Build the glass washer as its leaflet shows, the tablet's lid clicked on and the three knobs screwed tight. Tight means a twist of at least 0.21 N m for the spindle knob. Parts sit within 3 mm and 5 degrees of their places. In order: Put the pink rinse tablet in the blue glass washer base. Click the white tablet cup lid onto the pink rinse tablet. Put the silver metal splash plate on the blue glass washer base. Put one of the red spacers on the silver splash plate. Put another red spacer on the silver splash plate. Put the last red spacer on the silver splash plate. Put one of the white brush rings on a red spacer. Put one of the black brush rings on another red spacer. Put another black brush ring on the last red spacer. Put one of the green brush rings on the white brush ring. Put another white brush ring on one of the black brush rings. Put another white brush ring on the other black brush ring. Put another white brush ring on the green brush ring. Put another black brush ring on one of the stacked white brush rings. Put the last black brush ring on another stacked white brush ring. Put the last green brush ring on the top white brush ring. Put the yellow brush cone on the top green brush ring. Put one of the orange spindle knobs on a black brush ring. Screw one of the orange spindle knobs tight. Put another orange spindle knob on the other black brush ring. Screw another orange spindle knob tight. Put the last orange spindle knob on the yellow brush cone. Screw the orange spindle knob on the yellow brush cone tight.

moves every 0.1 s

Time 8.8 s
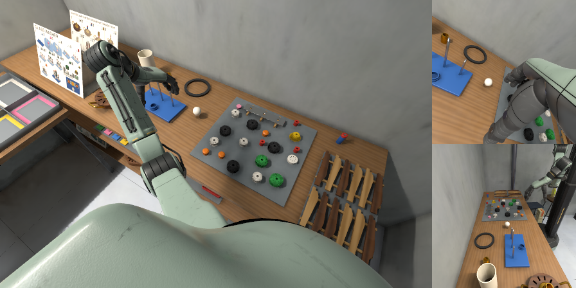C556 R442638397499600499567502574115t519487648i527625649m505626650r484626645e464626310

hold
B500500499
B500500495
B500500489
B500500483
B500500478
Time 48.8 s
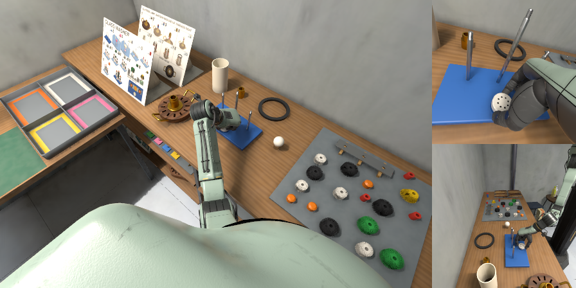C556 R509683400489596524594502535023t520526648i520584649m508554576r487551568e501655290

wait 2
Rt503531491i505471491
R501501500t502523494i503478494m500500499r500501499
R500499500t501517496i502484496
R500498500t501514498i502487498
R500498500t501508499i501493499
Rt500504500i500497500m500500501r500499501
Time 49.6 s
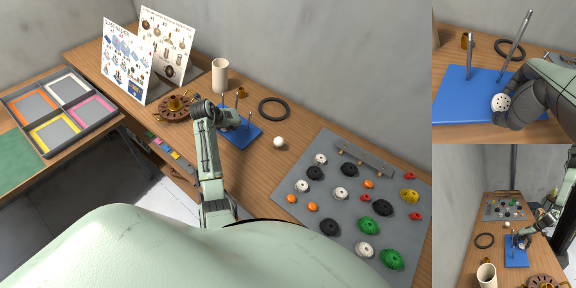C556 R509682400489597523594502535025t520525649i520585650m508554575r487552567e501655289

Rm500499504r500498503
Rm500499505r500498504
R500498500t500504499i500497499m500499503
R501489498t500501500i500499500m500501498r500501499
R505481494t500499500i500500499m500501496r500501497
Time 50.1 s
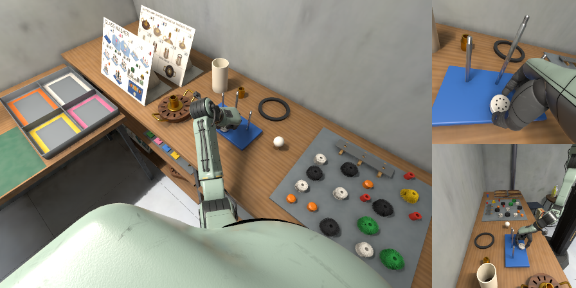C556 R510679399489597524594502535025t520525649i520585650m508553578r487551569e501655289

R516482485i500501500r500501497
R528491477t500496500i500504500m500499504r500499503
R535497472t500494500i500507501m500499507r500499506
R536500471i500507500m500500507r500499508
R530501475i500504500m500500507r500499507
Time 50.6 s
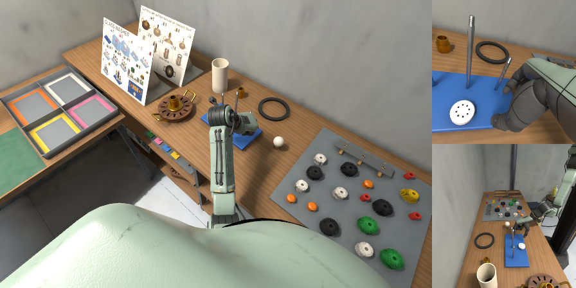C556 R526675386489596524593502535035t519519649i519593650m508553583r487550575e507660281

R521502481m500500506r500499505
R511501490499500499500m500499505r500499504
Rr500499502
hold
Rm500500501
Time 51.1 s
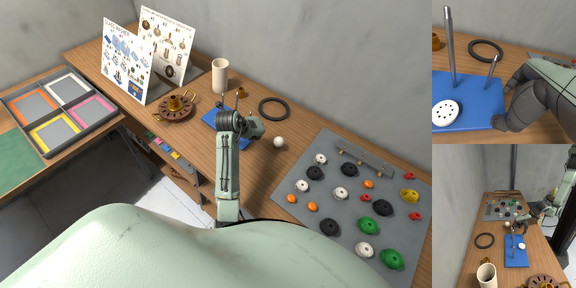C556 R530676382489597523593502536035t519518649i519593650m508552589r487548580e509661276

hold
Rt500497500i501505501m499500505r500500501
Rt500487501i503515502m499504524r500498515
Rt500477501i505524501m497528549r498513546
Rt500476499i506522499m497564552r497547562
Rt500481497i505516497m498561534r496574547
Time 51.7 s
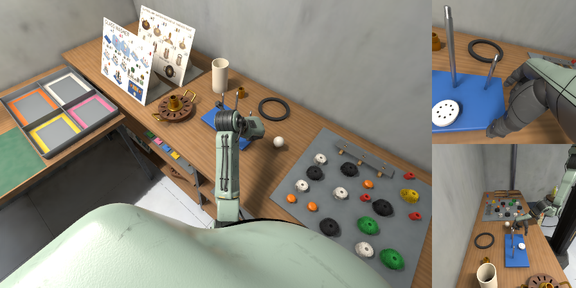C556 R530676382489597523593502535082t519497650i524617651m505579640r485560627e509661277

Rm500543511r499564519
Rm501520501r500533501
Rr501513498
hold
R502499499t500506501i500498500m500499499r500499500
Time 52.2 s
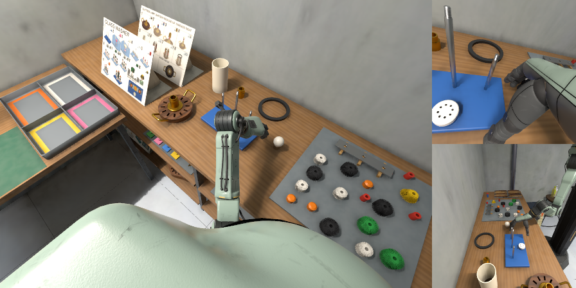C556 R530676382489597523593502535115t519487647i527625649m505626650r484626645e509661277

R509494493500499500500t500510501i500495500m500495499r500493500
R519489486499497499500t500512501i500492500m500492499r500489500
R531482481498495498500t500512500i500493499m500490500r500489500
R539478478498495498500t500511500m500489500r500489500
R543481479498495498500t500511500i500494499m500489500r500489500
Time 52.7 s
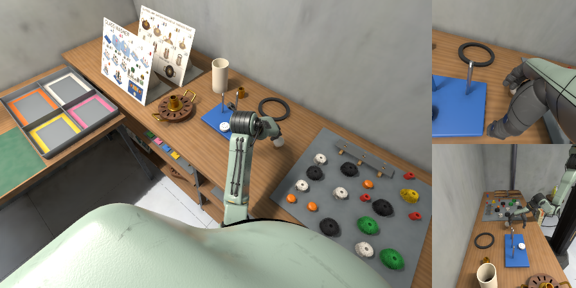C556 R541669376490597521591501541093t520502649i527613650m505616650r484613645e513662274

R544485481497494498500i500492500m500489500r500489500
R545487483497494498500t500507500i500490500m500489500r500495500
R546488485498494498500i500490500m500495500r500495500
R548491488498494497500t500503500i500495500m500495500r500496500
R549494491498495497500t500499500i501500500m499500500
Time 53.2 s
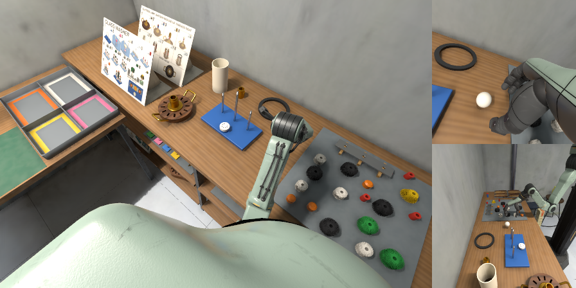C556 R569661365492599515585499552067t520513649i527599650m506601650r484600645e523661275

R550499494498495498500t500504500i500498500m500498500
R551504495498495498500t500501500i500498500
R551505496498495497500t500503500m500499500
R552506498498495497500t500509500i500495500m500496500
R551506498498496497500t500499500i500499500m500499500
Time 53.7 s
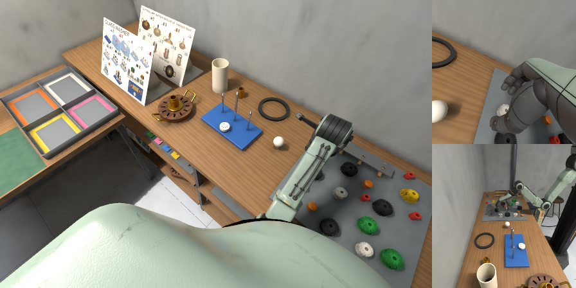C556 R595663363494599510580499560064t520516649i527598650m505599650r484599645e537656278

R550507498499496497500
R550508498499495497500i500502500
R550508498498495498500t500498500
R550510498498495498500
R550511497499495497500
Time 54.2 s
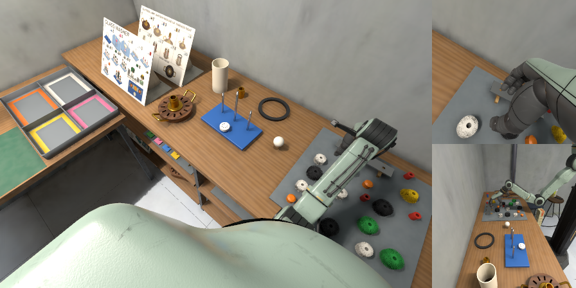C556 R626668361496600505572499569064t519515649i527597650m505598650r484599645e552649281

R549512495499495497500
R548511494499495497500
R548510494498495497500
R547509494498495497500
R538508495499496497500
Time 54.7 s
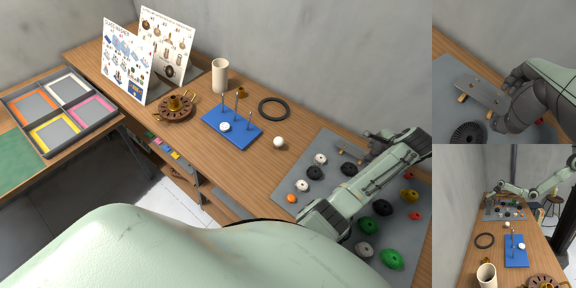C556 R651673358499600501565499576064t519515649i527597650m505598650r484598645e569637282

R527508496500497498500
R514505499500499498500
hold
hold
hold
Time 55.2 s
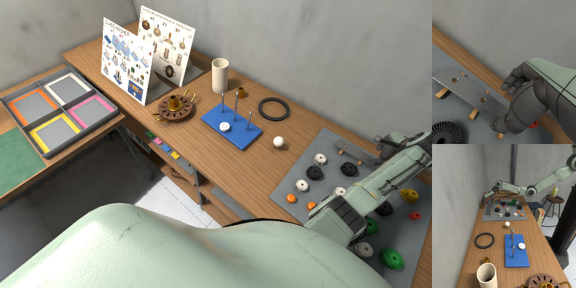C556 R662676357502600500563499578064t519515649i527597650m505598650r484598645e574632283

hold
R500500500
R500506500t500501500i500499500m500499500r500499500
R499516500
R499522500t500503500i500497500m500497500r500497500
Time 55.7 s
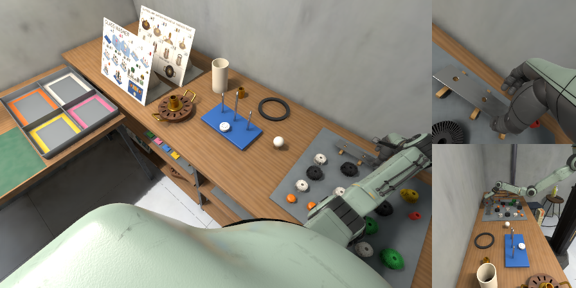C556 R662678357502600501563498578063t519515649i527597650m505598650r484598645e573633283

R501522500t500507500i500496500m500498500
R501517500t500501500i500499500m500499500r500499500
R500509500t500503500i500497500m500497500r500497500
Rt500504500i500495500m500495500r500495500
Rt500504500
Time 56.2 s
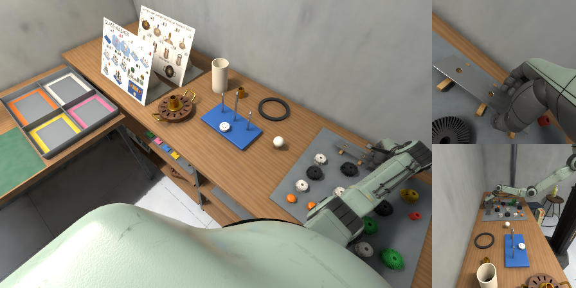C556 R662686357502600500563498578055t520519649i527593650m505594650r484595645e573633282

R500500500t500504500i500495500m500495500r500495500
Rt500504500i500495500m500495500r500495500
Ri500495500r500495500
Rt500499500i501500500m500495500r500495500
Rt500502500i500498500m499500500r500495500
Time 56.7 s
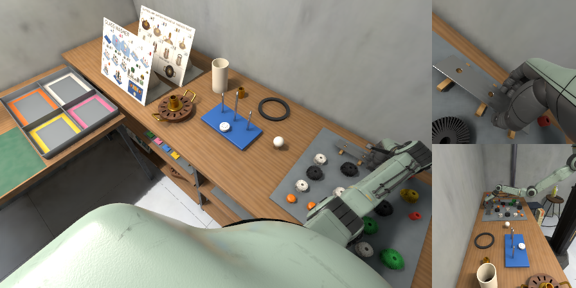C556 R662686357502600501563498578045t520523649i527588650m505587650r484586645e573633282

Rt501515497i500491498m500497499r500496500
Rt502527494i499485497m500495498r500497499
Rt502533491i500482496m501492498r500495499
Ri500482495
Rt502532491i500480495m500491498
hold
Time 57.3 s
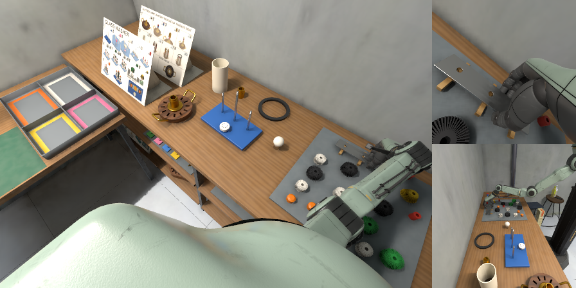C556 R662686357502600501563498578042t520525649i527586650m505585650r484584645e573633282

R499493500
R498480500
R490469503
R475466508
R463470514
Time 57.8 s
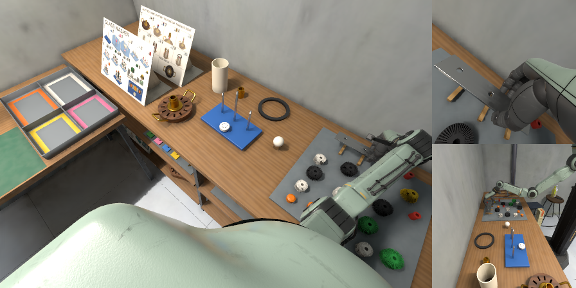C556 R654673359503600501563498578042t520525649i527586650m505585650r484583645e570636283

R456476519500500501500
R453479520
R452479518
R452479517
R452480516
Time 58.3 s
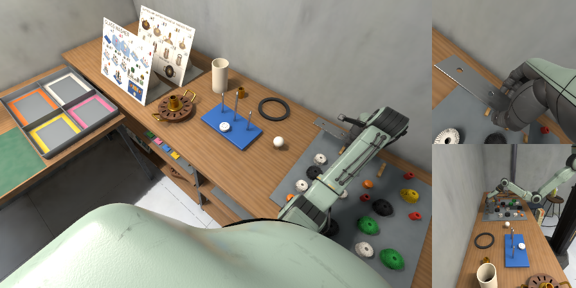C556 R628662369503600501563497578042t521525649i527586650m505585650r484583645e557643286

R451481517
R450481517500500502500
R450481517t500532491r501495499
R450481517
R450481518
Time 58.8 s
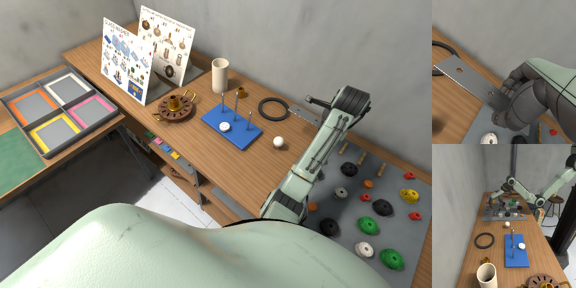C556 R603652377502600502563498578042t520525649i527586650m505585650r484583645e546646292

R451481518
R451480516
R451481514500500501500
R451482516
R450484519500500501500
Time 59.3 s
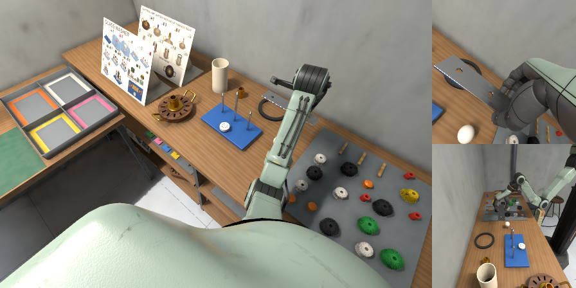C556 R573641387501600502563498577042t520525649i527586650m505585650r484583645e534645300

R449487521
R449488521
R449489519500500501500
R450491518
R450496520500500501500
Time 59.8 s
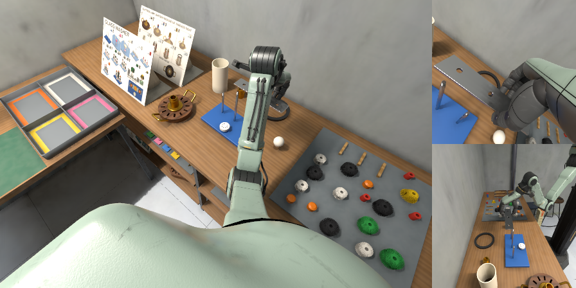C556 R547636396501600502564498577042t520525649i527586650m505585650r484583645e521641309

R450499524500501501500
R456503523501501501500
R467505518
R481504510
R493501503
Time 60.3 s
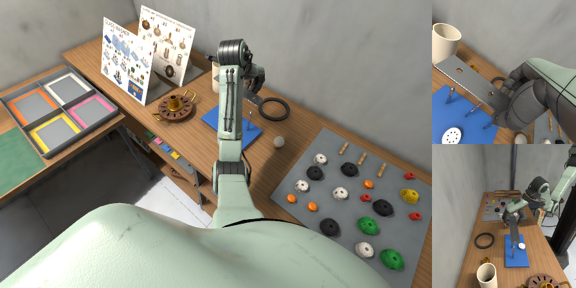C556 R527638407500600502565499576042t520525649i527586650m505585650r484583645e510638313

R499500500
hold
hold
R502501500500500500500
R504504500499500499500
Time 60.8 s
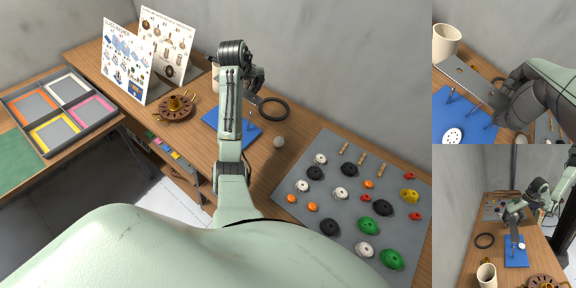C556 R526638407500600502565499576042t520525649i527586650m505585650r484583645e510638313

R503508499
R501512499
R500515500
R500518500
R500523499
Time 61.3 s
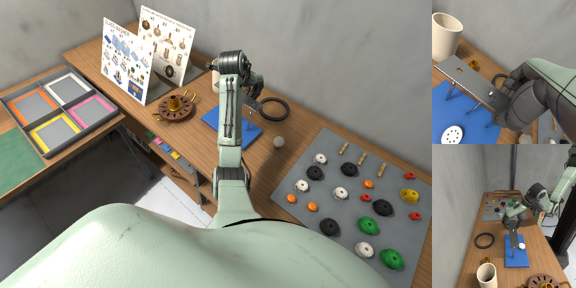C556 R527647407501600501565499576042t520525649i527586650m505585650r484583645e510641310

R501525500
R501516500
hold
R500499499
hold
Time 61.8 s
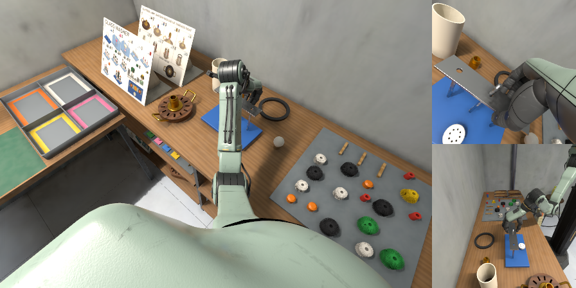C556 R527653407501600501565499576042t520525649i527586650m505585650r484583645e510644307

hold
hold
R500501500
R500503500
R500507500
R500510500
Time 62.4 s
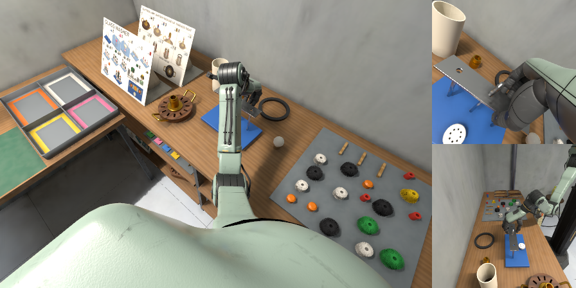C556 R527655407501600501565499576042t520525649i527586650m505585650r484583645e510644306

R500511500
R500512500
R500520500
R500530500
R500535500
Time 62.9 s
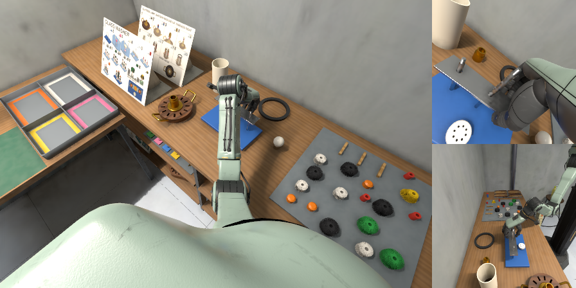C556 R527668407501600501565499576042t520525649i527586650m505585650r484583645e510647302

R500534499
R500530498
R500524499t499525494i499486497m501494498r500496499
R500515499t500508498i500495499m500498499r500499500
R500507500t500499500i500501500m500501500r500501500
